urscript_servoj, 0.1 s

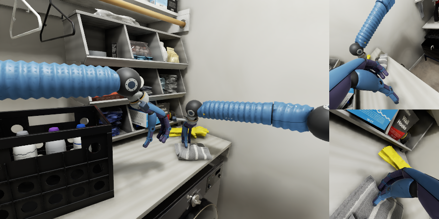R joints 102 14 -104 71 -99 67 -122, 888 53 18, -16 -1 -99, 99 5 -16, 25, tips 15 20 144, 23 61 142, 6 59 143, -10 59 137. L joints 134 59 -117 122 108 -52 9, 581 211 173, 0 0 -100, -64 77 0, 58, tips 15 -5 144, 23 -78 142, 6 -78 142, -10 -79 138. Torso joints 459. Camera 26 175 432, 97 1 -24, 2 -100 5
servoj([1.7850, 0.2440, -1.8183, 1.2399, -1.7234, 1.1668, -2.1328]) # right
rq_move(200) # right
set_thumb([0.015, 0.020, 0.144]) # right
set_index([0.023, 0.061, 0.142]) # right
set_middle([0.006, 0.059, 0.143]) # right
set_ring([-0.010, 0.059, 0.137]) # right
servoj([2.3357, 1.0340, -2.0480, 2.1308, 1.8847, -0.9094, 0.1568]) # left
rq_move(127) # left
set_thumb([0.015, -0.005, 0.144]) # left
set_index([0.023, -0.078, 0.142]) # left
set_middle([0.006, -0.078, 0.142]) # left
set_ring([-0.010, -0.079, 0.138]) # left
set_torso([0.459])

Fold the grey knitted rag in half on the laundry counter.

servoj([1.7818, 0.2418, -1.8124, 1.2316, -1.7001, 1.1831, -2.1481]) # right
rq_move(221) # right
set_thumb([0.015, 0.025, 0.144]) # right
set_index([0.023, 0.056, 0.142]) # right
set_middle([0.006, 0.053, 0.142]) # right
set_ring([-0.010, 0.054, 0.137]) # right
rq_move(128) # left
set_thumb([0.015, -0.005, 0.143]) # left
set_index([0.023, -0.077, 0.143]) # left
